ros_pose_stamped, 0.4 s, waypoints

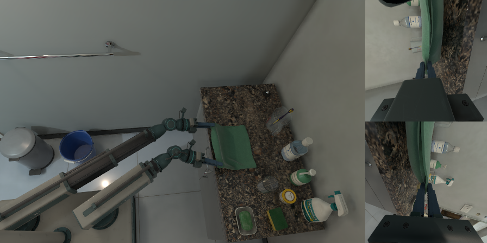R 205 -742 971, -26 -93 -26, 0 -27 96, 6. L 419 -739 972, 2 -97 -26, -1 26 -97, 6. Camera -75 -443 2075, 43 -12 -90, -11 -99 7
right_pose: {position: {x: 0.2046, y: -0.7416, z: 0.9710}, orientation: {x: 0.790, y: -0.080, z: -0.104, w: 0.599}}
right_gripper: {position: 0.0062}
left_pose: {position: {x: 0.4189, y: -0.7386, z: 0.9716}, orientation: {x: -0.007, y: 0.793, z: -0.609, w: 0.005}}
left_gripper: {position: 0.0063}

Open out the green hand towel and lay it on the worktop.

right_pose: {position: {x: 0.2046, y: -0.7414, z: 1.0737}, orientation: {x: 0.788, y: -0.080, z: -0.105, w: 0.601}}
right_gripper: {position: 0.0048}
left_pose: {position: {x: 0.4195, y: -0.7387, z: 1.0745}, orientation: {x: -0.007, y: 0.792, z: -0.611, w: 0.005}}
left_gripper: {position: 0.0046}
